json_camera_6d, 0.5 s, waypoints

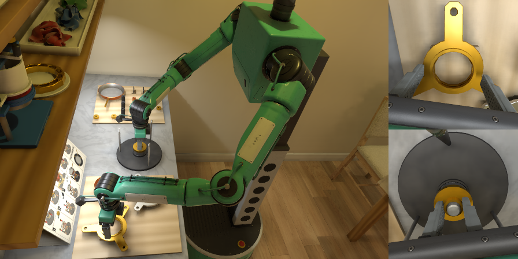R -257 71 1326, -14 75 65, -15 -66 73, 29. L -299 336 1018, -15 75 65, 2 -65 76, 92. Base. Camera 1015, 14 -75 -65
{"right": {"position": [-0.257, 0.071, 1.326], "rotation": [-0.977, -0.006, -0.211, -0.154, -0.663, 0.732], "gripper": 0.029}, "left": {"position": [-0.299, 0.336, 1.018], "rotation": [-0.989, -0.127, -0.078, 0.025, -0.653, 0.757], "gripper": 0.092}, "base": [0.000, 0.000, 0.000]}

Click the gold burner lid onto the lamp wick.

{"right": {"position": [-0.258, 0.080, 1.334], "rotation": [-0.978, -0.005, -0.207, -0.151, -0.665, 0.731], "gripper": 0.020}, "left": {"position": [-0.300, 0.336, 1.019], "rotation": [-0.989, -0.117, -0.088, 0.010, -0.653, 0.757], "gripper": 0.092}, "base": [0.000, 0.000, 0.000]}
